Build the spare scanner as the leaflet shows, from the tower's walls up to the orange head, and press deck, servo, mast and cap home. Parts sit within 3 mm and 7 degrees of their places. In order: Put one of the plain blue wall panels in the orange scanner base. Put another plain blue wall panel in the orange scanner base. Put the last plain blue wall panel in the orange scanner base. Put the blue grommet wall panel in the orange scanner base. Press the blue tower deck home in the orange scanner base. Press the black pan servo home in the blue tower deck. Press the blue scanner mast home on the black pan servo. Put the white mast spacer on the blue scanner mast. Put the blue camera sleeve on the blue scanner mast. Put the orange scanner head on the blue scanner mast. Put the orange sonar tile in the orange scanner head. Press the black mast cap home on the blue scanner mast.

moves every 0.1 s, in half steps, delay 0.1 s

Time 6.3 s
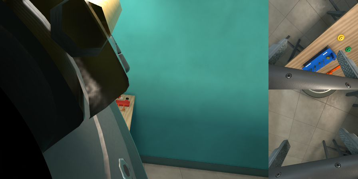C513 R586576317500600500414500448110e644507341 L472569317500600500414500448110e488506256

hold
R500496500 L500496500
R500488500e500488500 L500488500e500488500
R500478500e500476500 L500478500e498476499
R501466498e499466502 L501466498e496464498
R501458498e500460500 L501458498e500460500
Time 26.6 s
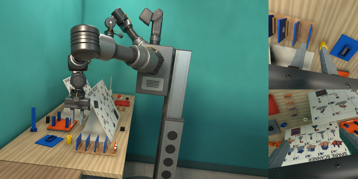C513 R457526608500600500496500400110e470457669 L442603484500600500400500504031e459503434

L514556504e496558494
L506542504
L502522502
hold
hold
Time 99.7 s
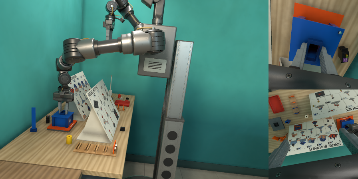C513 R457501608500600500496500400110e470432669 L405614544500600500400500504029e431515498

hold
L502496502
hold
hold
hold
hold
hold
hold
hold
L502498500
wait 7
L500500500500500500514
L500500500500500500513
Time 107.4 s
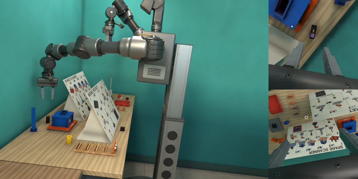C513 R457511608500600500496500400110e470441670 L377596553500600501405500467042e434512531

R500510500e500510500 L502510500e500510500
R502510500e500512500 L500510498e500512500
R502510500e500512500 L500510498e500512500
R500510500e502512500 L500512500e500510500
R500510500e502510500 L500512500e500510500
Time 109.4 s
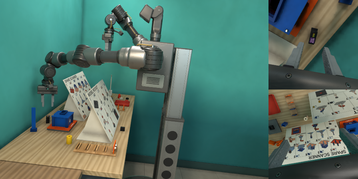C513 R457522608500600500496500400110e470453670 L377608553500600501405500467042e434524531

R500510500e500512500 L500512500e500512500
R500510500e500510500 L500510500e500510500
R500510500e500510500 L502508500e500510500
R500510500e500510500 L502508500e500510500
R500510500e500510500 L500510498e500510500
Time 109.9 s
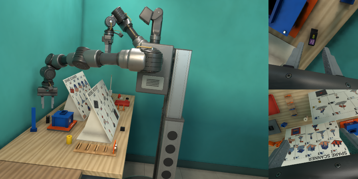C513 R457525608500600500496500400110e470456670 L377611553500600501405500467042e434527531

R500510500e500510500 L500510498e500510500
R500508500e500510500 L500510500e500510500
R502508500e500510500 L500510500e500510500
R502508498e500510500 L500508500e500508500
R500508498e500508500 L500508500e500508500
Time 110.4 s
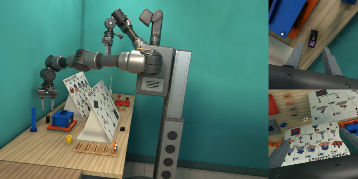C513 R457528608500600500496500400110e470459670 L377614553500600501405500467042e434529531

R500508500e500508500 L500508500e500508500
R500508500e500508500 L500508500e500508500
R500508500e500508500 L502508500e500508500
R500508500e500508500 L500506500e500508500
R502508500e500508500 L500506500e500506500
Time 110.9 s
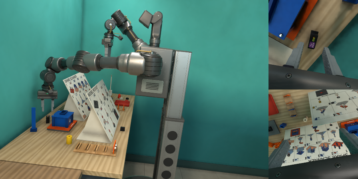C513 R457530608500600500496500400110e470461669 L378616553500600501405500467042e434532531

R502506500e500506500 L500506500e500506502
R500506500e500506500 L500506500e500506500
R500506500e500506500 L502506500
R500506500e500506500 L500506500
R500504500e500506500 L500504500
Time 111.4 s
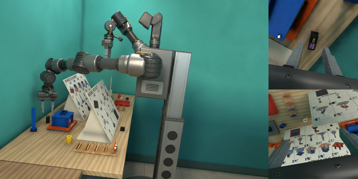C513 R457532608500600500496500400110e470463669 L378617553500600501405500467042e434533530

R500504500e500506500 L500506500
R500504500e500504500 L500504500
R500504498e500504500 L500504500
R502504498 L502504500
R502504500
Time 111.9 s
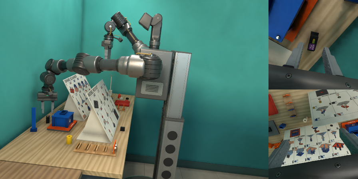C513 R457533608500600500496500400110e470464669 L377619553500600501405500467042e434535531

L500502498
R500502500
R500502500 L500502500
R500502500
Re502504500 L500502500e500504502
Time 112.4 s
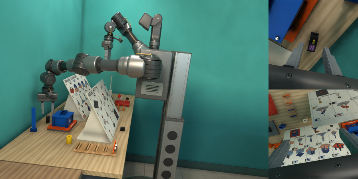C513 R457534608500600500496500400110e469464670 L377619553500600501405500467042e434535530

Le500504502
hold
hold
hold
L500504500
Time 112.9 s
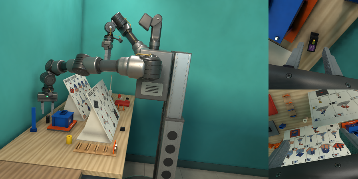C513 R457534608500600500496500400110e470465670 L377620553500600501405500467042e434535531

L500508500e498500496
L500512500e498502494
L500514500e500504496
L502518500e502510498
L502518500e502512502
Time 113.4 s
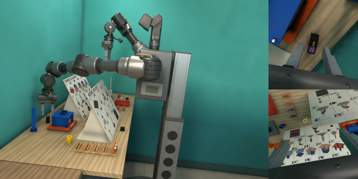C513 R457534608500600500496500400110e470465669 L377622553500600501405500467042e434536530

L502518500e502514504
L502518502e504514504
L502516500e502514504
L500510500e502506500
Le500502500
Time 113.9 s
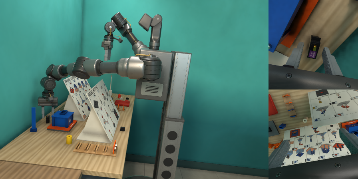C513 R457534608500600500496500400110e470465669 L378627553500600501405500467042e435540531

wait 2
R500500500
hold
L502500498500498500460
L502500498500498500460
L500500500500500500460
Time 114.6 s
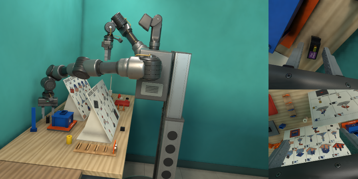C513 R457534608500600500496500400110e470465669 L378627553500600501406500467035e435540531

L500500500500500500472
hold
L500500500
hold
hold
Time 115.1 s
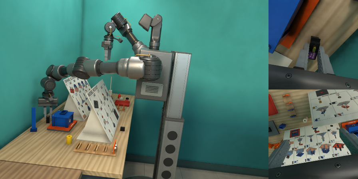C513 R457534608500600500496500400110e470465669 L378627553500600501406500467019e435540531

hold
L500486500
L500470502
L500452502
L502440500
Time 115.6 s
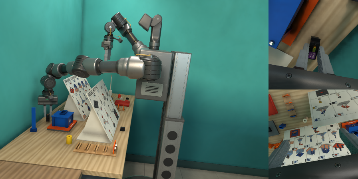C513 R457534608500600500496500400110e470465669 L378623553500600501406500467019e434538530

L502434498
L506434498
L508436496500502500500
L512442496500504500500e495440464
L526454491500512498500
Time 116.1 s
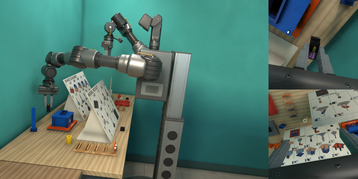C513 R457534608500600500496500400110e470465670 L379607553499600501405500467019e432525523

L544462486500522498500
L553470482500528500500e495450426
L557474480500528500500e502448430
L561484482500526498500e504462438
L563492484500522498500e502480446
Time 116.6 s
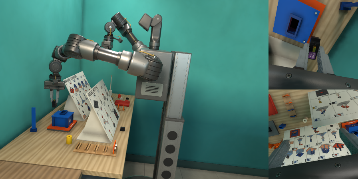C513 R457534608500600500496500400110e470465670 L391598548499600500401499487019e431511507

L562498486500522498500e502488452
L556502488500520500500e503492460
L540512493500514500500e501500476
L522518497e500506490
L510514500
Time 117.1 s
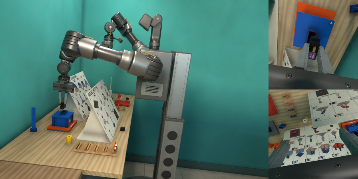C513 R458534608500600500496500400110e470465670 L404599546499600500400499504019e431507495

hold
L500500500
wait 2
L500502498
L500506498
L500508498
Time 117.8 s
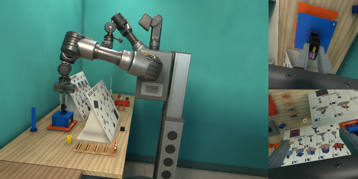C513 R457534608500600500496500400110e470465669 L405601545500600500400500504019e431508495

L500508500
L500508500
hold
L500502500
hold
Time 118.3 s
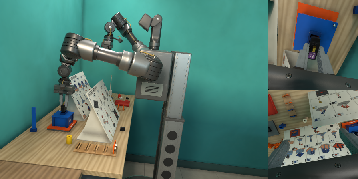C513 R457534608500600500496500400110e470465669 L405603545500600500400500503019e431510495

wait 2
L502500500
L502502500
L502504500
L500504498
L500506498
L500506500
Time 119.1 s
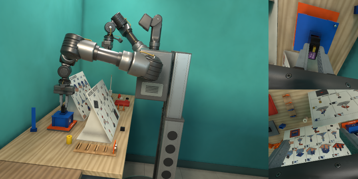C513 R457534608500600500496500400110e470465669 L405604545500600500400500504019e431510495

L500506500
L500506500
L500508500
L500508500
L500508500
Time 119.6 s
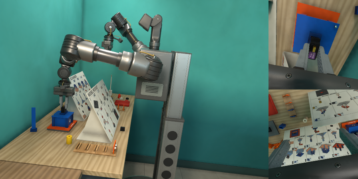C513 R457534608500600500496500400110e470465669 L405606545500600500400500503019e430512495

L502508500
L500506500
L500506500
L500506500
L500506500
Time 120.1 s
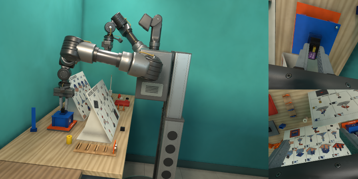C513 R457534608500600500496500400110e470465669 L405607545500600500400500504019e430513495

L500506500
L502506500
L502506500
L500506500
L500508500
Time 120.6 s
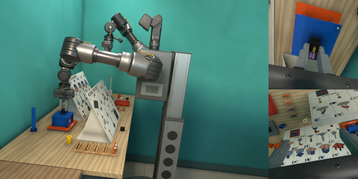C513 R457534608500600500496500400110e470465669 L405609545500600500400500504019e430514495

L502508500
L502508500
L502506500
L502508500
L502508500
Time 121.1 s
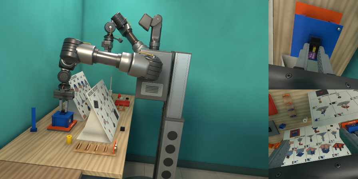C513 R457534608500600500496500400110e470465669 L405611545500600500400500504019e430516495

L502508500
L502508500500500500500
hold
L500500500
L502500500
hold
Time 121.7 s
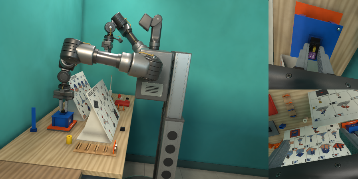C513 R457534608500600500496500400110e470465669 L405611545500600500400500504019e430516495

hold
hold
hold
hold
L502502502
hold
L502504502
hold
L502506502
L502508502
hold
L502510502
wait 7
L502508502
L502506502
L502502502
L502500502
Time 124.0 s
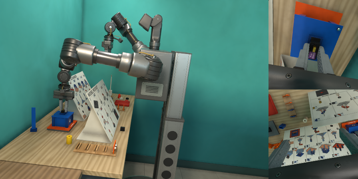C513 R458534608500600500496500400110e470465669 L405611545500600500400500504019e430516495

L502498502
hold
L502496502
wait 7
L502498500
hold
hold
hold
L502498500500500500517
hold
hold
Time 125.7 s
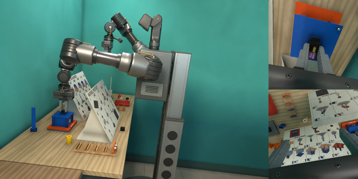C513 R457534608500600500496500400110e470465669 L405611545500600500400500504019e430516495

hold
L500500500
hold
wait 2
L500480500
L500460500500500500504
